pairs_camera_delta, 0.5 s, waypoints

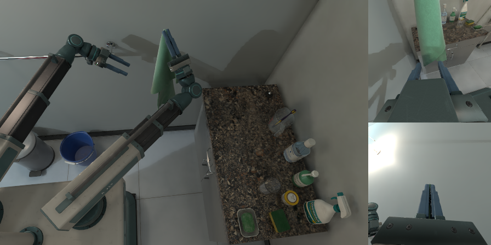R -67 -334 869, -41 -87 -28, 87 -46 18, 3. L -278 -257 1113, 80 33 49, -10 89 -45, 45. Camera 2075, 7 -44 -90

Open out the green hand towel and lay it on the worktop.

R: position x=+1 y=+1 z=-3 rotation rx=+8.0 ry=+16.9 rz=+7.1 grip=-2 | L: position x=+0 y=+0 z=+0 rotation rx=+0.0 ry=-0.1 rz=+0.0
